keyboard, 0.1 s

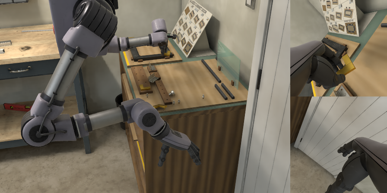R 79 750 845, 1 100 -10, 98 1 22, 96, tips 15 -12 123, 26 105 124, 5 106 125, -16 106 122, -40 102 103. L 73 725 1720, -6 99 10, -21 8 -97, 12, tips 15 -34 124, 22 -61 125, 5 -61 125, -12 -43 56, -28 -40 51. Base. Camera 843, -2 51 86, 100 4 0

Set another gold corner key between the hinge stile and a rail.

L> d3 f4 w24 k1 q3 l1 x12
